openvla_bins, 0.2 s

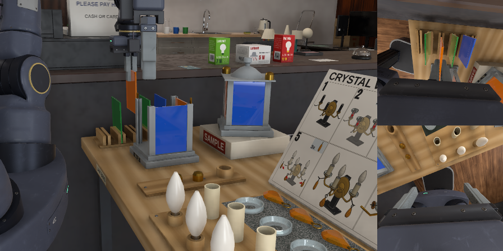R -69 -100 713, -2 97 25, 12 26 -96, 110. L -172 -145 1244, -1 97 26, 91 -9 40, 4. Base. Camera 382, 2 -97 -26

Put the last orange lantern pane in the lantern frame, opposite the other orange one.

128 128 128 128 128 128 255 134 101 100 127 128 129 0 128 128 128
